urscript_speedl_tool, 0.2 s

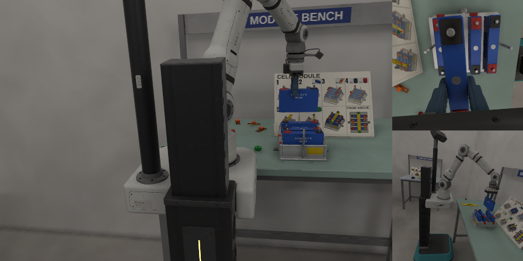R 372 298 1333, -1 100 0, -15 0 -99, 27. Base. Camera 532, -2 31 95, 100 6 0

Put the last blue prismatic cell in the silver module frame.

speedl(in_tool([0.045, 0.020, 0.151, 0.01, 0.02, 0.13]), a=5)
rq_move(253)
set_base([0.000, 0.000, 0.00])
